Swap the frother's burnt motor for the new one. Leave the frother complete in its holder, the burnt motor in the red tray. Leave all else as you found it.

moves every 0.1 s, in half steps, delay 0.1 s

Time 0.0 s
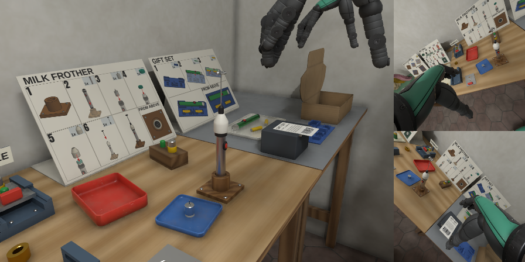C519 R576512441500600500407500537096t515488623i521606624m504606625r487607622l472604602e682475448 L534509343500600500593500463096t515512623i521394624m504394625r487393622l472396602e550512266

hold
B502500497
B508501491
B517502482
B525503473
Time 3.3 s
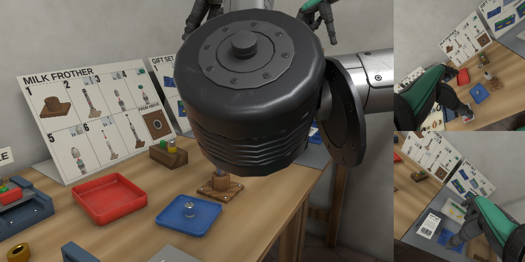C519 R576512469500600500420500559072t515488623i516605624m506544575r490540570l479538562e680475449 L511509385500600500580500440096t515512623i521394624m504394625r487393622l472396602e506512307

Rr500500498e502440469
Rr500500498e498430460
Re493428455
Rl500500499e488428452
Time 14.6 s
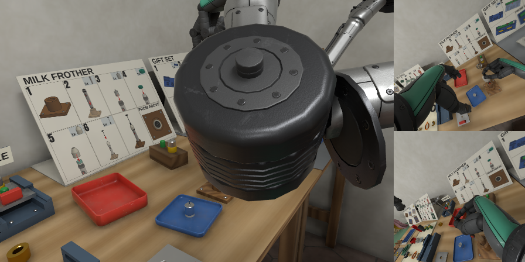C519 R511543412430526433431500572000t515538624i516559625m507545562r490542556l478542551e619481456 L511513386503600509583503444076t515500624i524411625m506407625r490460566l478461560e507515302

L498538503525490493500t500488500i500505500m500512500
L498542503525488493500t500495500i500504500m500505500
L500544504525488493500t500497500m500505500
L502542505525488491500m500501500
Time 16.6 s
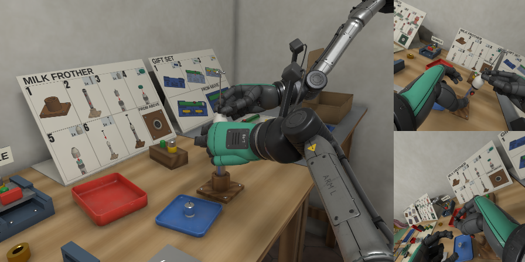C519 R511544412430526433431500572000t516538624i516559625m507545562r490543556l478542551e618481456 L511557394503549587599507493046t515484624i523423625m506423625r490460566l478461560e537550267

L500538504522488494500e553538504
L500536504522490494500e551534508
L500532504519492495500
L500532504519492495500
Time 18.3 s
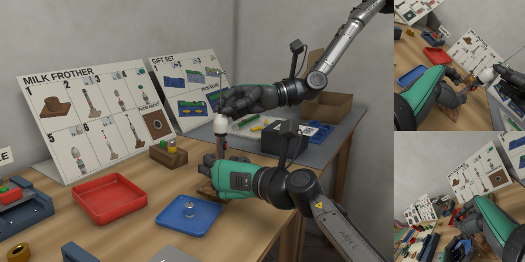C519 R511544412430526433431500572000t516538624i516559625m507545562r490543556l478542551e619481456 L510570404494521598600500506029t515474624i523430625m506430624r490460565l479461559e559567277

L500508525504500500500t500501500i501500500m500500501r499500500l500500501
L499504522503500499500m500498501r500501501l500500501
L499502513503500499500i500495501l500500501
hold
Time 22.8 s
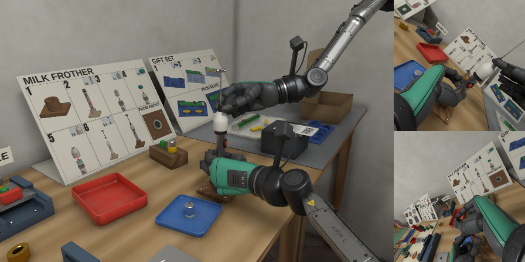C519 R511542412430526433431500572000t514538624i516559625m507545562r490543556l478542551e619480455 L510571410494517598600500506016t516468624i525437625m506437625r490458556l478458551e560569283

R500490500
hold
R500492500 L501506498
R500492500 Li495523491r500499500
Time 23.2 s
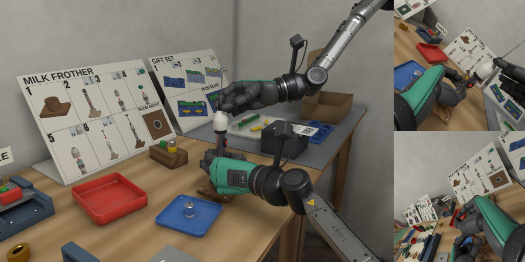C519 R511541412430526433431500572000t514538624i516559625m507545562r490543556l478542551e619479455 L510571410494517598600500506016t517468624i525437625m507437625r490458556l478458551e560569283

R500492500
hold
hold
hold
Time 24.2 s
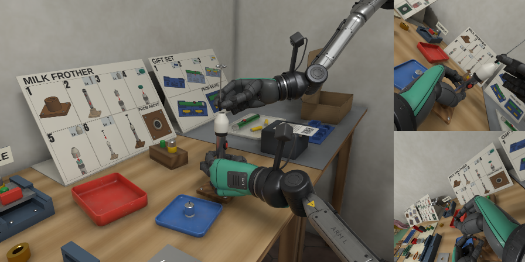C519 R511540412430526433431500572000t515538624i516559625m507545562r490543556l478542551e620479455 L510572410494517598600500506016t515468624i525438626m506437625r490457556l478458551e560569283

R516484520509498496500
R519486522510496494500
R519486524511496492500
R518488521511496492500
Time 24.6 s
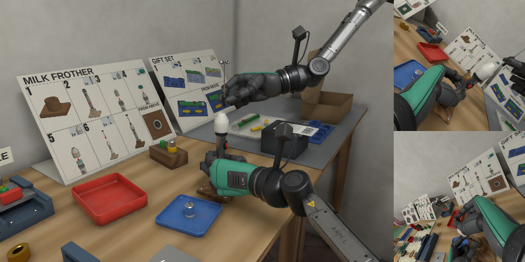C519 R514538416432531434430498571000t515538624i516559625m507545562r490543556l478542551e624475456 L510572410494517598600500506016t515468624i525438626m506437625r490457556l478458551e560569283

R517488519510498494500
R514490515507498495500
R510494510504498497500t505525489
hold
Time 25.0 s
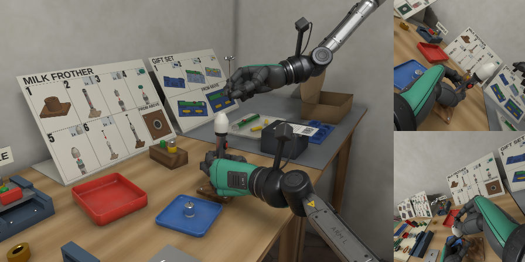C519 R517536420435539435429496570000t515538624i516559625m507545562r490543556l478542551e629471455 L510572410494517598600500506016t515468624i525438626m506437625r490457556l478458551e560569283

hold
hold
R500498500
R502496505501500498500
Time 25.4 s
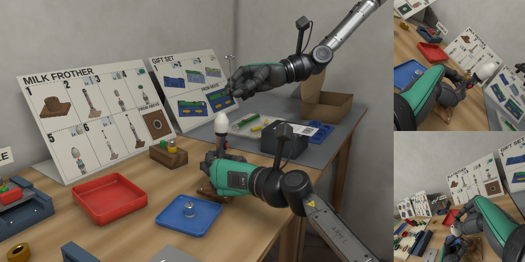C519 R518536420435539435428496569000t516538624i516559625m507545562r490543556l478542551e631471455 L510572410494517598600500506016t515468624i525438626m506437625r490457556l478458551e560569283

R506494517
R513494530504500497500
R518492545505502496500
R526488556506502494500e545492502
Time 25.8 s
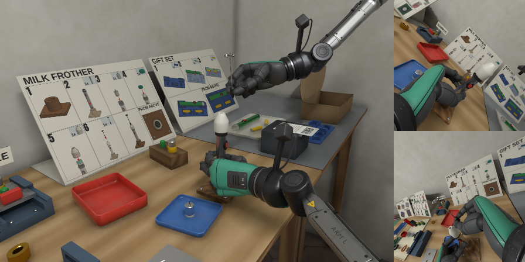C519 R519535423436541435428496569000t516538624i516559625m507545562r490543556l478542551e633471456 L510572410494517598600500506016t515468624i525438626m506437625r490457556l478458551e560569283

R532486566507502492500e556492502 Lt506463481i495523490m499519491
R541486574509502492500e565500502
R549488580510504490500
R557488587511504488500
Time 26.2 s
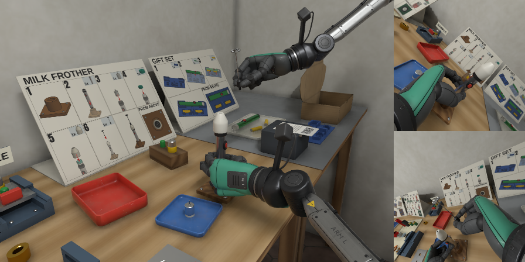C519 R525533436437547438429497570000t516538624i516559625m507545562r490543556l478542551e644470456 L510572410494517598600500506016t515468624i520437625m507437625r490457556l478458551e560569283

R566494590512504486500
R574500590515504486500
R576506582516504484500
R574514572518504480500e567522487
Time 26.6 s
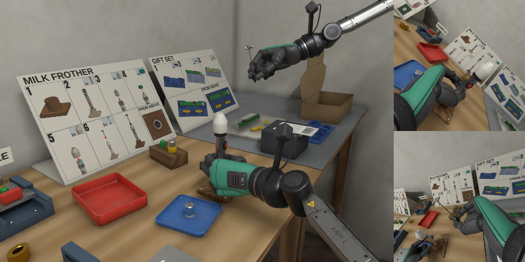C519 R538532454439557445431497572000t516538624i516559625m507545562r490543556l478542551e662474456 L510572410494517598600500506016t515468624i519437625m507437625r490457556l478458551e560569283

R573524562519502479500e556518486
R577538555521502475500e547516485
R573550541522498473500e539518488
R557550525523496476500e535540495
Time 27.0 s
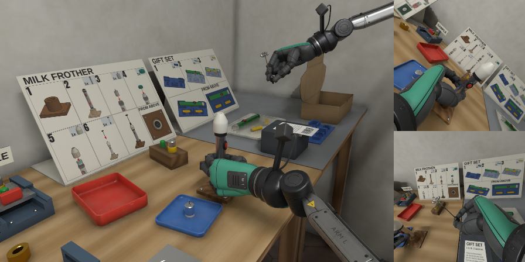C519 R554538468448572454432497573000t516538624i516559625m507545562r490543556l478542551e674479453 L510572410494517598600500506016t515468624i519437625m507437625r490457556l478458551e560569283

R536548509519496479500e529570502 Lt505463481
R521538503516496484500e528598504
R515526502511498488500e523612499
R508518498508498491500e513600493
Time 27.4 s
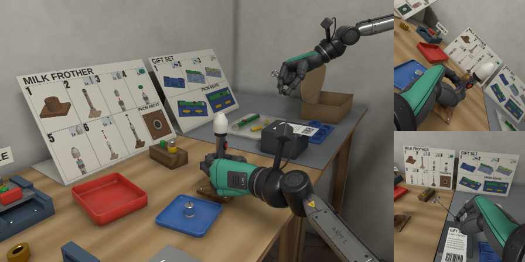C519 R563548472460584464430498571000t516538624i516559625m507545562r490543556l478542551e680492453 L510572410494517598600500506016t515468624i519437625m507437625r490457556l478458551e560569283

R504520493508496491500e501558498
R500528488510494490500e494524503
R500536484514492487500e491518504
R497544477516490484500t502525489e483532506
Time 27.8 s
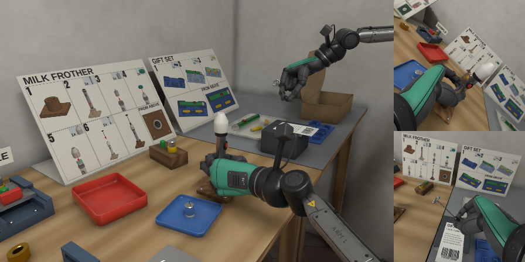C519 R564553471467589468428498569000t516538624i516559625m507545562r490543556l478542551e681505453 L510572410494517598600500506016t515468624i519437625m507437625r490457556l478458551e560569283

R487548470520488481500e472542509
R476552461522484481500e458550513
R465548453525480480500e444552514 Lt504463481
R457544446526478478500e434550516
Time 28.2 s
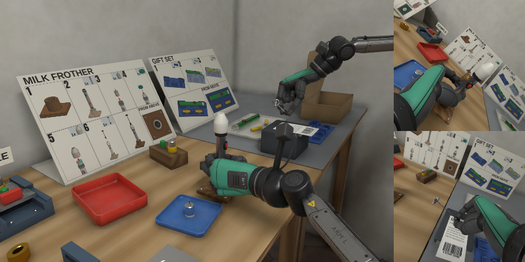C519 R562563466480595478422498563000t516538624i516559625m507545562r490543556l478542551e676513455 L510572410494517598600500506016t515468624i519437625m507437625r490457556l478458551e560569283

R447532443527478481500e422542516
R444524445525476484500e419532514
R443512450524476486500e420520512
R447504456523478488500e422508511
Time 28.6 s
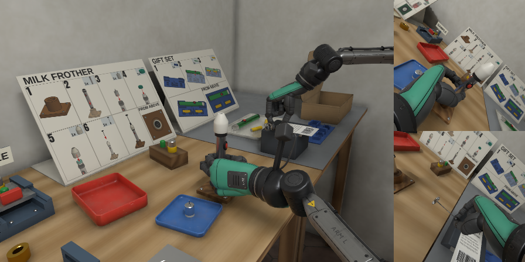C519 R553570455496600494413499549000t516538624i516559625m507545562r490543556l478542551e661522458 L510572410494517598600500506016t514468624i519437625m507437625r490457556l478458551e560569283

R450494463519482490500e428500510
R455488470516484493500e436492508
R460482477515486494500e444486505
R467482481514488496500e454484504
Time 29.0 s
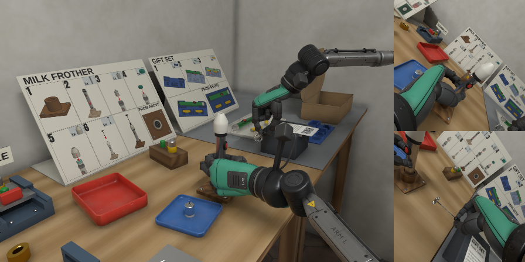C519 R543570448503600507407500537000t516538624i516559625m507545562r490543556l478542551e646523460 L510572410494517598600500506016t514468624i519437625m507437625r490457556l478458551e560569283

R471480486511490497500e462484502
R476482489508492498500e469486501
R482482492505494498500e477486501
R490488494e484494500
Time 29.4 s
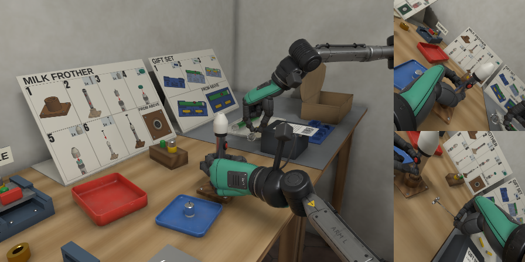C519 R537566446505599516405500530000t516538624i516559625m507545562r490543556l478542551e638519460 L510572410494517598600500506016t514468624i519437625m507437625r490457556l478458551e560569283

R492492498503498499500e490494501
hold
R500498500 Lt503463482
hold
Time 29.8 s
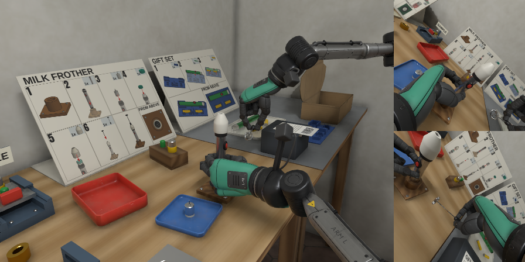C519 R535565445506598518404500528000t516538624i516559625m507545562r490543556l478542551e635518460 L510572410494517598600500506016t514468624i519437625m507437625r490457556l478458551e560569283

hold
hold
R498512499
R497528498
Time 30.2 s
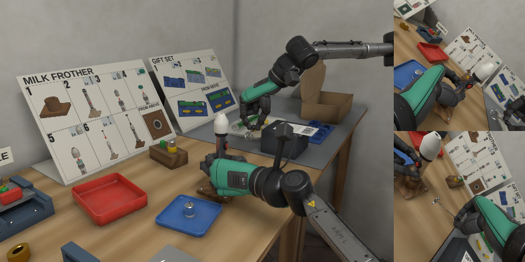C519 R535565445506598518404500528000t516538624i516559625m507545562r490543556l478542551e636518460 L510572410494517598600500506016t514468624i519437625m507437625r490457556l478458551e560569283

R497540498
R497542498
R497546498
R497548498
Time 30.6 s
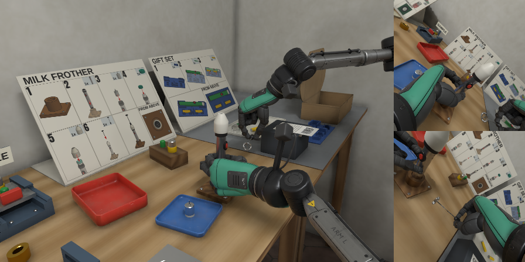C519 R534573445506598518404500528000t516538624i516559625m507545562r490543556l478542551e635521460 L510572410494517598600500506016t514468624i519437625m507437625r490457556l478458551e560569283

R496548500
R498548499
R498544499
R501536498
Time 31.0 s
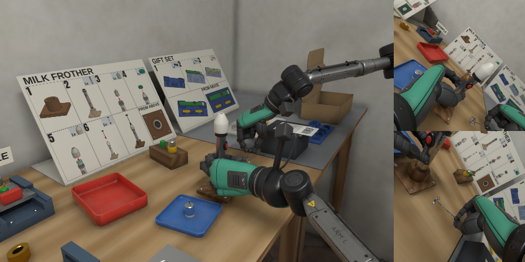C519 R533583444506598518404501528000t516538624i516559625m507545562r490543556l478542551e634525458 L510572410494517598600500506016t514468624i519437625m507437625r490457556l478458551e560569283

R498520499
hold
hold
hold
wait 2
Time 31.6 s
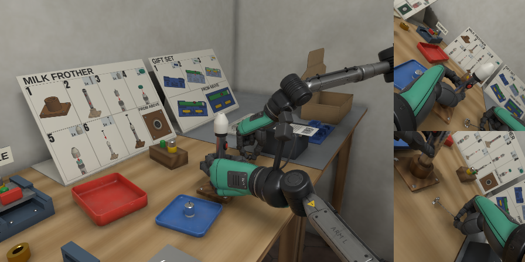C519 R533586444506598518404500528000t516538624i516559625m507545562r490543556l478542551e634527457 L510572410494517598600500506016t514468624i519437625m507437625r490457556l478458551e560569283

hold
R500498500
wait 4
R501502498
hold
R501504498
hold
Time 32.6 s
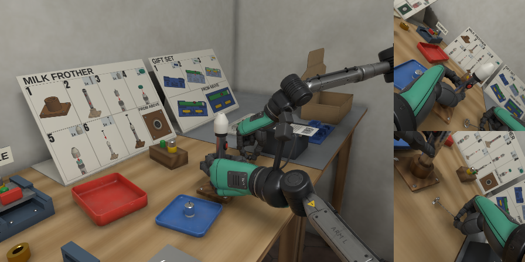C519 R533587444506598518404500528000t516538624i516559625m507545562r490543556l478542551e634527457 L510572410494517598600500506016t514468624i519437625m507437625r490457556l478458551e560569283

R500504500
R498504499
R501504498
R501504498
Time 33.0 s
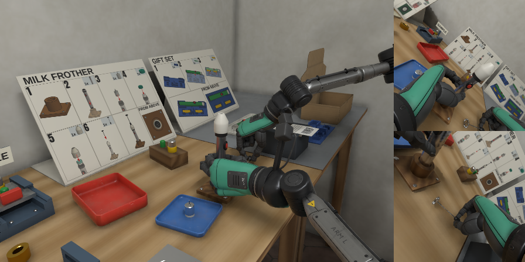C519 R533588444506598518404500528000t516538624i516559625m507545562r490543556l478542551e634527457 L510572410494517598600500506016t514468624i519437625m507437625r490457556l478458551e560569283

Rt502524490i505472486 Lt502463481m498520490
R500502500
R500502500 Lm499519491
R500504500e497494501 Lt504463482m503516493
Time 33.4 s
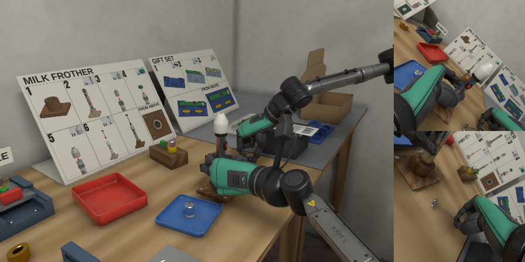C519 R533588444506598518404500528000t515537624i517558625m507545562r490543556l478542551e634528457 L510571410494517598600500506016t512468624i518437625m502437625r490457556l478458551e560569283

R500504500t504525489i504473486
R500502500
R500504500 Lm500519491
Rt506526489i505474487
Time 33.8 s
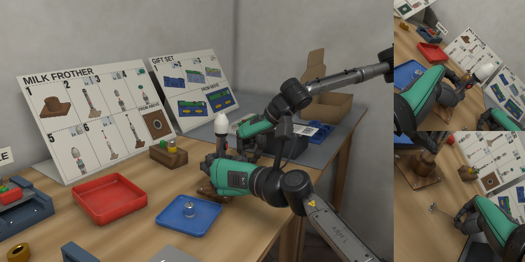C519 R533589444506598518404500528000t513537624i516557625m507545562r490543556l478542551e634527457 L510572410494517598600500506016t513468624i518437625m506437625r490457556l478458551e560569283

R499502502
R500502500
R500504500
R502504501 Lt503463482m501518492
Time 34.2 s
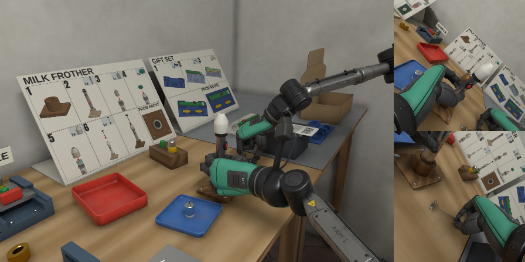C519 R533590444506598518404500528000t514537624i516557625m507545562r490543556l478542551e633527457 L510572410494517598600500506016t512468624i518437625m504437625r490457556l478458551e560569283

hold
R500502500
R498502499
R498504499
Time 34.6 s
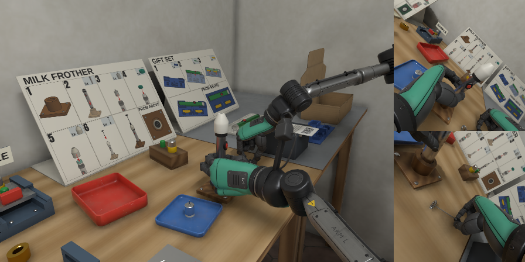C519 R533590444506598518404500528000t514537624i516557625m507545562r490543556l478542551e634528457 L510572410494517598600500506016t512468624i518437625m505437625r490457556l478458551e560569283

hold
R500500500
hold
Rt507526488
L500500500
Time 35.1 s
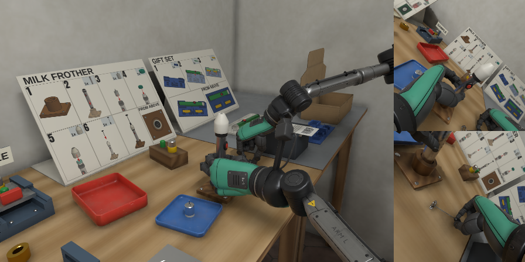C519 R533590444506598518404500528000t514537624i516557625m507545562r490543556l478542551e633528457 L510572410494517598600500506016t513468624i518437625m505437625r490457556l478458551e560569283

hold
hold
Rt503516494i503484493
Rt500503499i500497499
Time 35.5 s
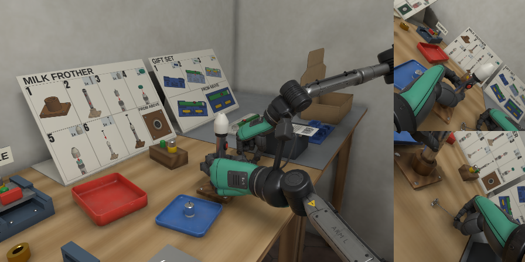C519 R533590444506598518404500528000t516537624i516558625m507545562r490543556l478542551e633528457 L510572410494517598600500506016t512468624i518437625m505437625r490457556l478458551e560569283

R499500502t499499500i500501500
Rt500498500i500501500
Rt500498500i500501500
R500500500t500498500i500502500
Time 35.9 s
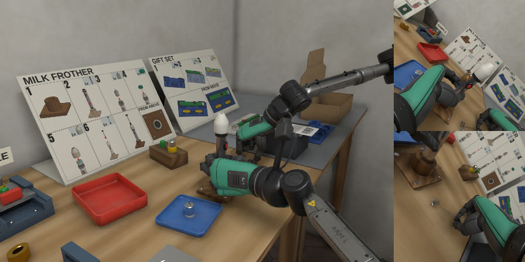C519 R533590444506598518404500528002t515535624i516560625m507545562r490543556l478542551e633528457 L510572410494517598600500506016t512468624i518437625m505437625r490457556l478458551e560569283

Rt500492500i500507500m500499503r500498502l500499502
Rt500491500i499509500m500499504r500498504l500499503
Rt500491500i499506500m500499508r500498507l501498505 Lt502464482i502523490m500519491
Rt500494500l500499503
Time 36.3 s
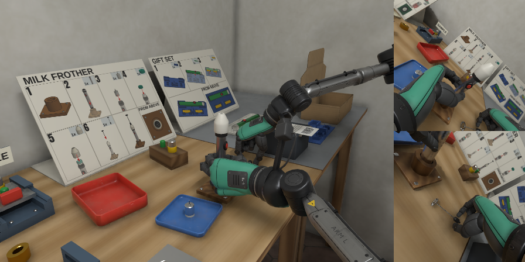C519 R533590444506598518404500528011t515529624i516566625m507544565r490542558l478541553e633528457 L510572410494517598600500506016t512468624i518437625m505437625r490457556l478458551e560569283

Rt500497500m499500508r500499506l501498505 Li500522491
Rt500503500i500499500 Lt502462482i497516494m501518492
Rt501513498i501491498m500500502r500500501l501499502
Rt500501500i500500501m500500501r500500501l500500501 Lt504462482i498517493m501517492
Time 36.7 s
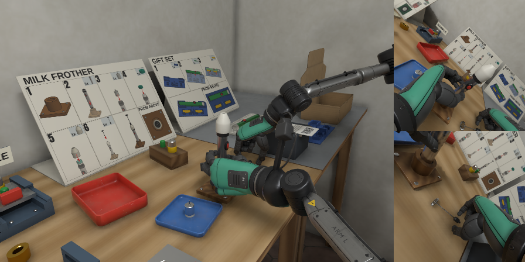C519 R533590444506598518404500528016t515524624i515568625m506543573r490540565l479539558e633528457 L510571410494517598600500506016t511469624i524439625m504438625r490457556l478458551e560569283

Rt500503500i500497500
Rt499495501i499503501l500500501 Li496517494m500518491
hold
Rt500498500
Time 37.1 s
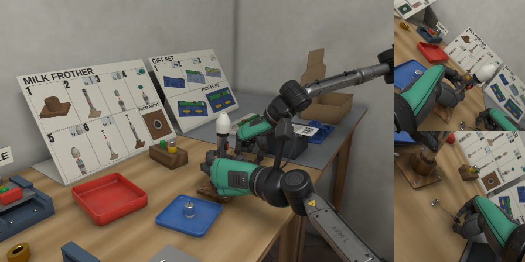C519 R533590444506598518404500528010t515529624i515565625m506543574r490540566l478539559e633528457 L510572410494517598600500506016t512469624i525439625m504437625r490457556l478458551e560569283

hold
Lt505463482i497518493m502517492
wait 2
Lm501518491
hold
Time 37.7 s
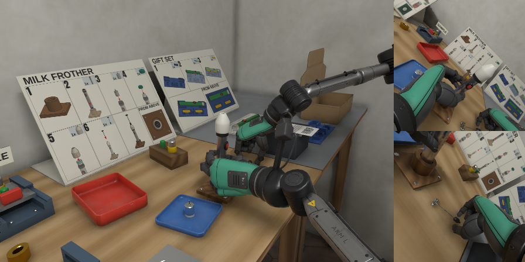C519 R533590444506598518404500528012t515527624i515566625m506543574r490540566l479539560e633528457 L510572410494517598600500506016t513469624i526438626m505437625r490457556l478458551e560569283

hold
Lt505462481m499519490
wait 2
R501486498498498499500t500495500i500506500
R501470498498496499500t500489500i500513500
